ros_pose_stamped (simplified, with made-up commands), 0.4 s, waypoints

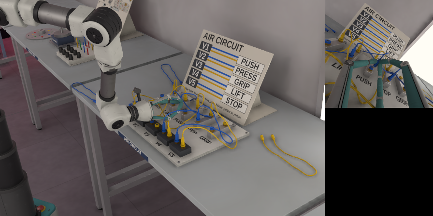R 331 -701 92, 84 -52 -13, -52 -85 7, 4, tips 0 -12 198, 6 4 198, -2 5 197. Base. Camera -1042 -1351 902, 78 41 -48, 43 -90 -7
pose: {position: {x: 0.3310, y: -0.7011, z: 0.0923}, orientation: {x: 0.731, y: -0.181, z: 0.626, w: 0.203}}
gripper: {position: 0.0041}
thumb: {thumb_x: 0.0000, thumb_y: -0.0123, thumb_z: 0.1981}
index: {index_x: 0.0061, index_y: 0.0044, index_z: 0.1977}
middle: {middle_x: -0.0017, middle_y: 0.0053, middle_z: 0.1973}
base: {forward: 0.0000, left: 0.0000, turn_left: 0.000}

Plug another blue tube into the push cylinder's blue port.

pose: {position: {x: 0.3409, y: -0.7062, z: 0.0818}, orientation: {x: 0.732, y: -0.185, z: 0.625, w: 0.198}}
gripper: {position: 0.0153}
thumb: {thumb_x: 0.0000, thumb_y: 0.0072, thumb_z: 0.1910}
index: {index_x: -0.0140, index_y: -0.0087, index_z: 0.1876}
middle: {middle_x: 0.0157, middle_y: -0.0096, middle_z: 0.1872}
